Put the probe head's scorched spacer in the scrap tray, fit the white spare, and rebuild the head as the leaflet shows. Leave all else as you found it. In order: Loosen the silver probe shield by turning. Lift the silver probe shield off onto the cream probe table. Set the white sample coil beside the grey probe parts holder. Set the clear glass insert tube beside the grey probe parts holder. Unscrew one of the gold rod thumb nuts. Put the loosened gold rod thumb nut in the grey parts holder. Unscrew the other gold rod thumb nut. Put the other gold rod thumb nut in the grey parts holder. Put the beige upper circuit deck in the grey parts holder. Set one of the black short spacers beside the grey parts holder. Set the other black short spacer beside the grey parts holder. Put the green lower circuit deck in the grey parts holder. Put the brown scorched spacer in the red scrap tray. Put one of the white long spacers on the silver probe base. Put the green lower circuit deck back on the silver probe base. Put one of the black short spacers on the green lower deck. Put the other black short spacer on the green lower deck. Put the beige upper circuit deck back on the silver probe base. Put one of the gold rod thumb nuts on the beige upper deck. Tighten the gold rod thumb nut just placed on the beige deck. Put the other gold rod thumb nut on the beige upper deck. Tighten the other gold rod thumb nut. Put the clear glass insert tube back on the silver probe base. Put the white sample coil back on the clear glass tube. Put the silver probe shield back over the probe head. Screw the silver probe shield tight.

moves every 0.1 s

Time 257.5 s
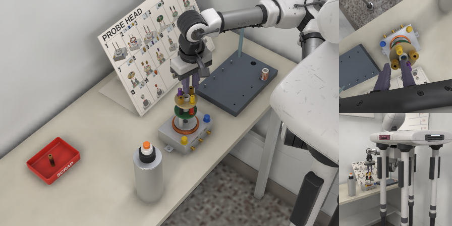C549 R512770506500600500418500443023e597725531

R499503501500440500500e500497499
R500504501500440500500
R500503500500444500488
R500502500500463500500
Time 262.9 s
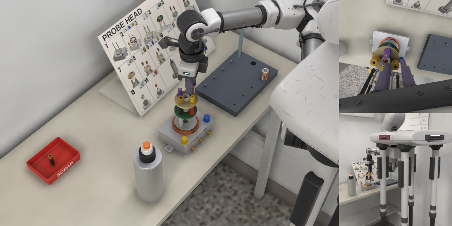C549 R512770506500600500516500599023e597725531

R500500499500440500500e501499500
R500500500499440500500e500497499
R500500501499440500500
R500500500500440500500e501499500
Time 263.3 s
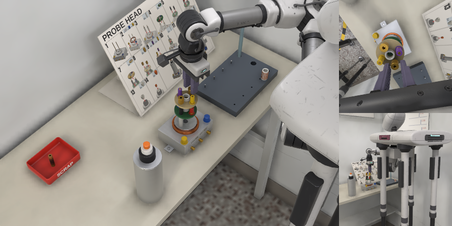C549 R512770506501600500434501575023e597725531

R500500500500440501500e501498499
R500500500500440500500e500500500
R500500499500440500500e501498500
R500500499500440500500
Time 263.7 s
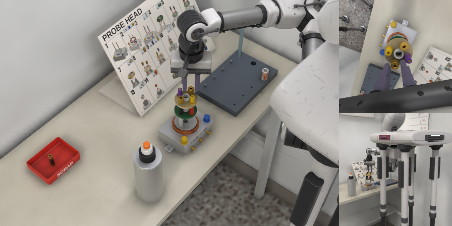C549 R512770506500600500400500507023e597724531

R501500500500440500500e502500500
R500501500500439500500e500497499
R500501500500440500500
R499501500500440500500e499500500
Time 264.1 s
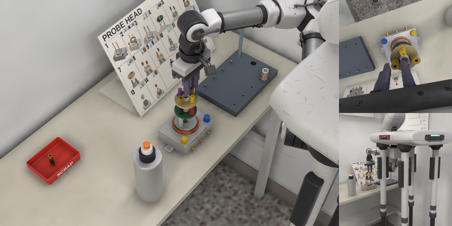C549 R512770506500600500440500420023e597726531

R499503500500440500500e499500500
R500504500500444500488
R500503500500463500500
R500502500500484500500
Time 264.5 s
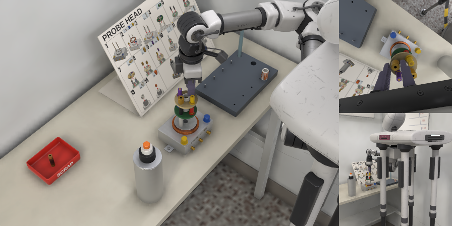C549 R511771506500600500511500401023e597728532

hold
R500500499500499500500
R500500500
hold
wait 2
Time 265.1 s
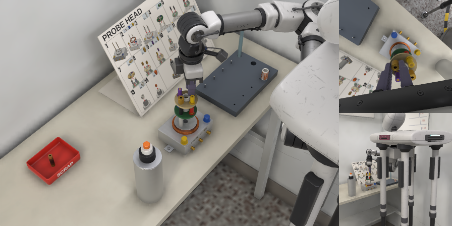C549 R511772506500600500515500401017e597728532

R500500500500525500500
R500500501500550500500
R500500500500560500500
R500500500500560500500
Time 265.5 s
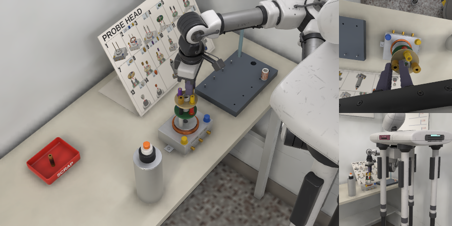C549 R512772506500600500458500409017e598724531

R500499500500560499500
R500499500500560499500e502476494
R500499500500560500500
R500499499500561500500
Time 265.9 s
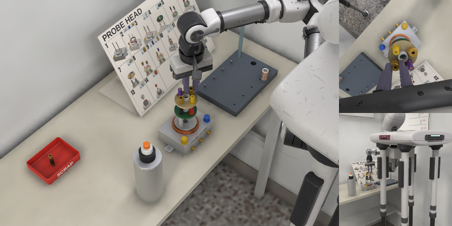C549 R512772506500600500403500475017e599715529

R499499499500561500500
R498499499500560500500e499490497
R498499499501560500500e499495499
R498499499500560500500e498503501
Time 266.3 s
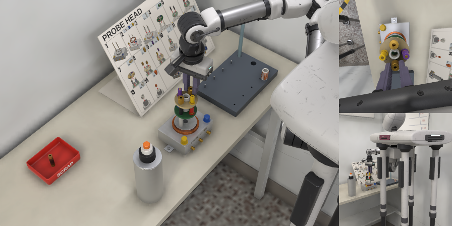C549 R512772506501600500420501559017e600709527

R497499499500560501500e499500500
R497499499500561501500e499505502
R497499499500561501500
R497499500500560501500e498499499
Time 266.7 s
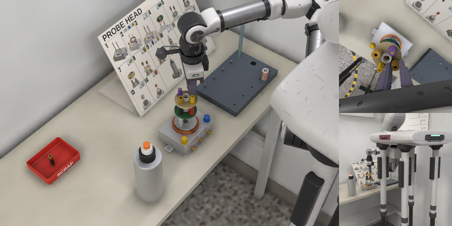C549 R512772506501600500496501600017e600709527

R497499500501560501500e499500500
R497500501501560501500e500505502
R498500501500561501500e500501500
R498500501500561501500e500496498
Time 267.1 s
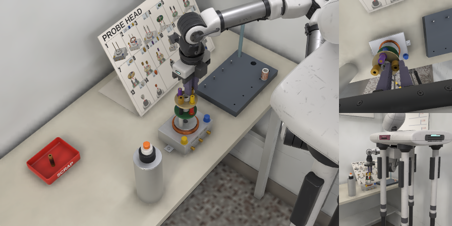C549 R512772506500600500575500566017e600709527

R498500501501560500500e499499500
R498499501501560500500e500501501
R498499501500561500500e499503501
R498499501500561500500
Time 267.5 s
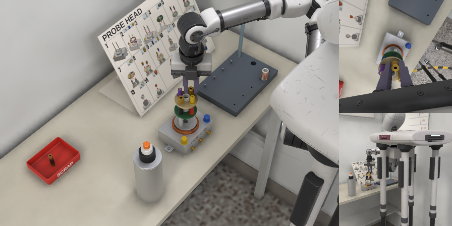C549 R512772506500600499599499483017e600709527

R498499501501560500500e500493498
R499499501501556500515e500499500
R499499501500536500506
R499499500500514500500
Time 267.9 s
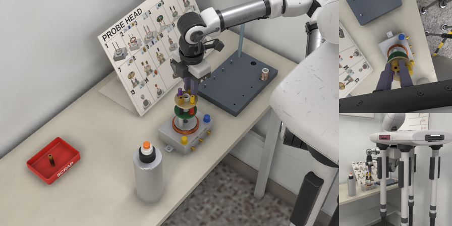C549 R512772506500600499561499421017e600707526

hold
hold
hold
R500499501500495500500
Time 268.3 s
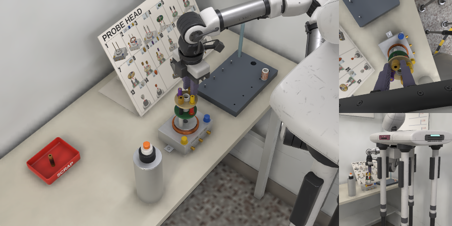C549 R511771506500600500559500419023e599707526

R500497500500475500500
R499496500500453500500
R499497500500442500500e497522508
R500499500500440501500
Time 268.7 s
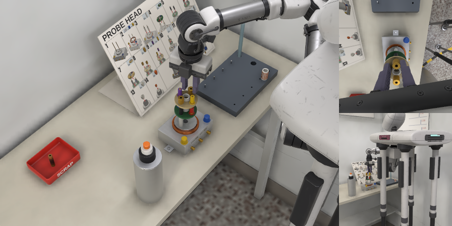C549 R511770506500600500593500464023e599713528

R500500500500440501500
R500500500500440500500e496522506
R500500499500440500500
R500500500500440500500
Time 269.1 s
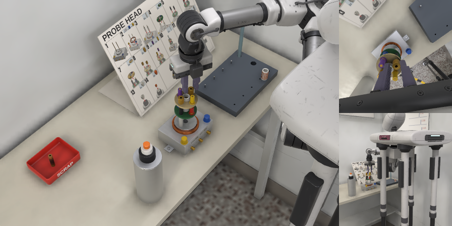C549 R511770506500600499587500550023e598722531

R500500500501440500500e496509502
R500500500500440500500e499499500
R500500500500440500500
R500499500500440500500e501498500
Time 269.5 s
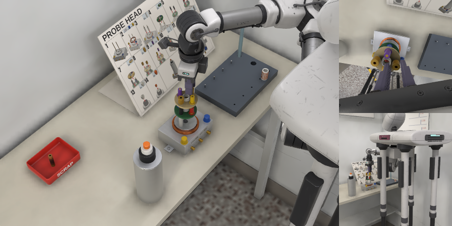C549 R511770506500600500516500599023e597725531

R500499500500440500500e500499500
R500499500500440500500e499501500
R500500500500440500500e502499500
R500501500500440500500
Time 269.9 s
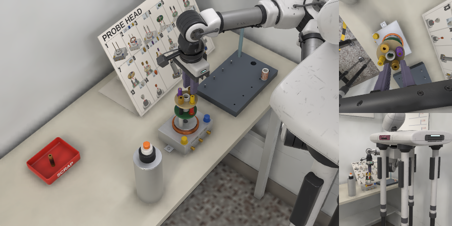C549 R511770506500600500434500575023e597724531

R501500500500440500500e501497499
R500500500499439500500e501496499
R500500500500440500500
R500500500500440500500e500499500
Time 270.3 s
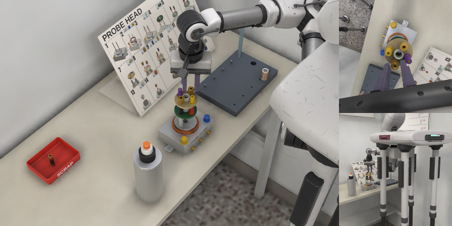C549 R512770506500600500400500496023e597725531

R500500500500440500500
R500500500500440500500e501499500
R500501500500440500500e500497499
R501502500500440500500
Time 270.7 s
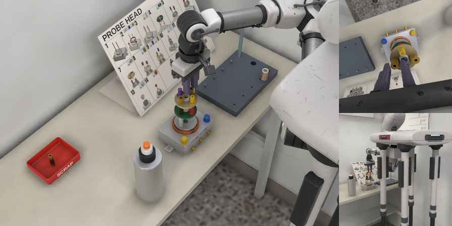C549 R511770506500600500440500420023e597724531

R500503500500440500500
R500504501500443500489
R500502501500463500500
R500500500500484500500
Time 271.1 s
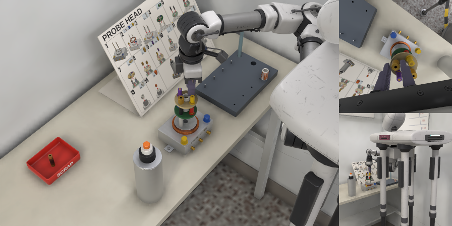C549 R512771506500600500508500400023e596731532

hold
hold
hold
hold
hold
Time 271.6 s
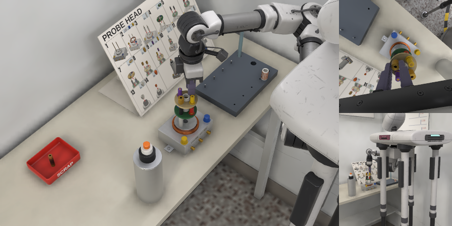C549 R512771506500600500515500401017e596731532

R500500500500525500500
R500500500500549500500
R500500500500559500500
R500500500500560500500
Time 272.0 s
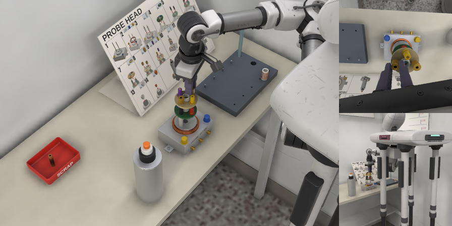C549 R512771506500600500449500414017e597727532

R500500500500560500500e502478495
R500500500500560500500
R499500499500561500500
R499500499500561500500
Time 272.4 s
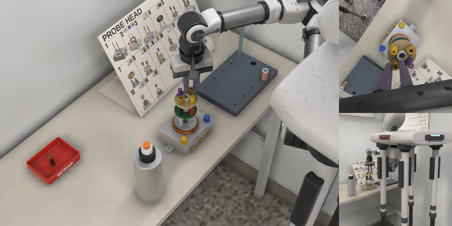C549 R512771506500600500401500486017e599718530

R499500499500560500500
R499500499500560500500
R499501499500560500500e501484495
R499501499500560500500e500494498
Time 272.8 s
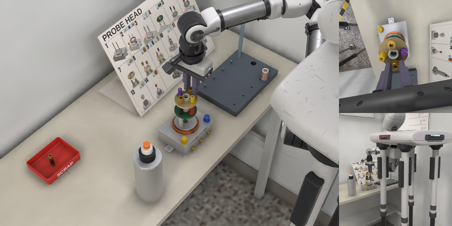C549 R512771506501600500427500568017e599709527

R498501499500560501500e500501500
R498501499500560501500e500503501
R498501500500560501500e500497499
R498501500500560501500e499501500
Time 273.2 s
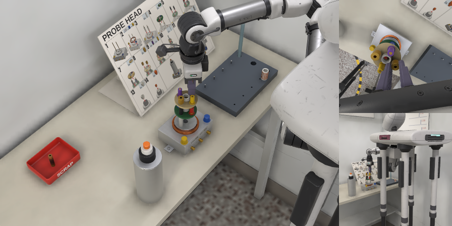C549 R512771506501600500506500600017e600709527

R498501500500561500500e500500500
R498501500500561500500e499505502
R498501500500560501500e500500500
R498501500501560501500e500503501
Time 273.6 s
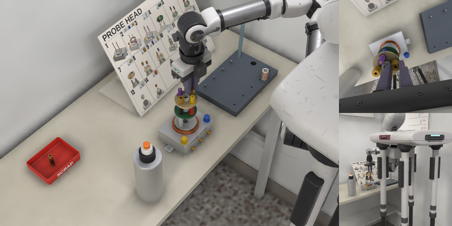C549 R512771506500600500582500558017e600709527

R498501501501560500500e499500500
R498501501500560500500e499504502
R499501501500560500500e500497499
R499501501500560500500e500501500
